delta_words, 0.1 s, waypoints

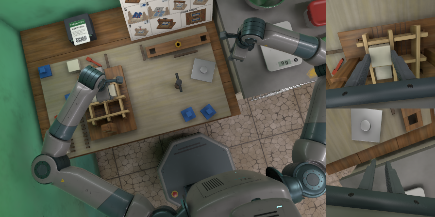R 306 1057 344, 1 100 0, 26 0 97, 24. L -241 1087 186, 0 100 0, 25 0 -97, 55. Base. Camera 1199, 0 100 10, 100 0 0

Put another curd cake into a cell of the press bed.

R right 0 tipaway 0 L left 1 down 6 ccw 1 close 4 B499500500
